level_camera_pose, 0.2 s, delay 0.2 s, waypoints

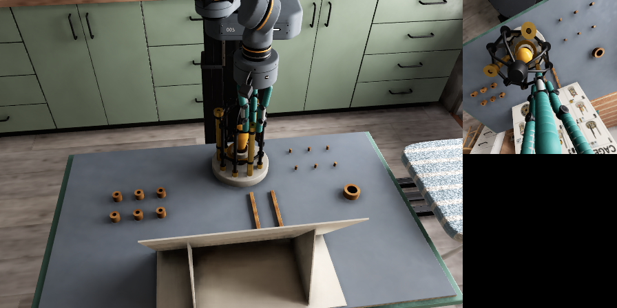R 58 643 787, 0 100 -1, 90 0 44, 24. Base. Camera 863, 0 69 72, 100 -1 0
R515661447500600499590500544024 B500500500

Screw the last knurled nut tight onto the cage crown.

R515661447500600499590500543019
